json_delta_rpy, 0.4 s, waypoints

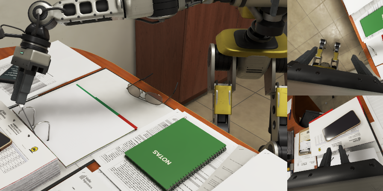R 492 -706 876, 56 -25 -79, -68 -69 -26, 24. L 339 -40 1054, 0 0 -100, 0 -100 0, 110. Camera 1124 -361 1337, -82 -5 -57, -7 100 0

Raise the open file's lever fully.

{"right": {"position": {"x": 5.2, "y": 5.6, "z": 5.7}, "rotation": {"roll": -0.7, "pitch": 1.0, "yaw": 0.0}}}
